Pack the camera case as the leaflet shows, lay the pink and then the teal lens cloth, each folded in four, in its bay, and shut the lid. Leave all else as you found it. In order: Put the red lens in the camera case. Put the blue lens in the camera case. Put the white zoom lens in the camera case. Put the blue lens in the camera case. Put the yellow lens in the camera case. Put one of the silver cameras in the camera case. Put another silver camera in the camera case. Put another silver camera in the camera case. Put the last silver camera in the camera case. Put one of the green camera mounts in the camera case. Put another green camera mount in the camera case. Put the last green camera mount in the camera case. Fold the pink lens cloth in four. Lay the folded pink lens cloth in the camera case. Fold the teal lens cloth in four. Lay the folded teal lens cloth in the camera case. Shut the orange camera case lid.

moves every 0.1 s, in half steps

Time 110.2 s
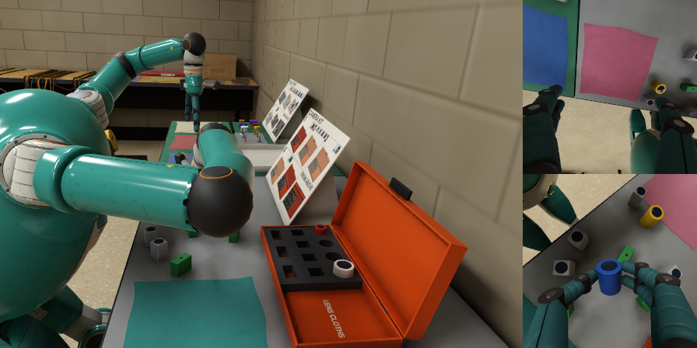C520 R463604473471586541558482579029t500476645i512523646m488523646e488554376 L451570567500600500526500404126t500575645i512426647m488426647e389534601

R526500484511512515500
R526500484511512515500
R525500482510512517500
R525500482510512517500
R525500482511512515500
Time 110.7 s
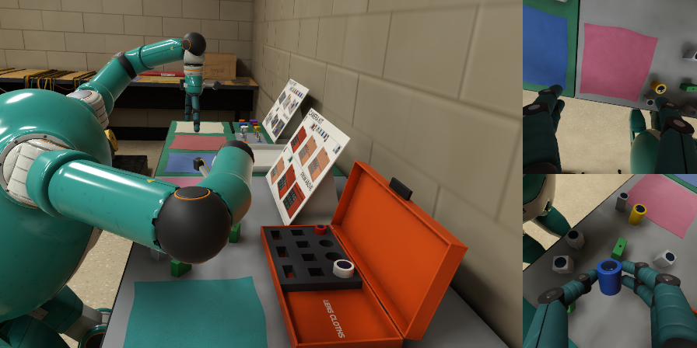C520 R469603469464577552569484571029t500476645i512523646m488523646e481557364 L451570567500600500526500404126t500575645i512426647m488426647e389534601

R525500482511512515500
R525502482511512515500
R525502482511512515500
R524500484510512517500
R524500484510512517500
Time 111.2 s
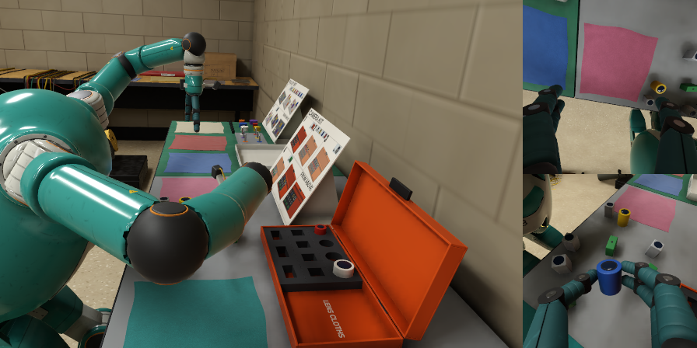C520 R477603464460564565579489560029t500476645i512523646m488523646e475559356 L451570567500600500526500404126t500575645i512426647m488426647e389534601

R524500484511512515500
R522500483509512515500
R521500485508510512500e486500486
R518502488508508512500e488498487
R515502489508508512500
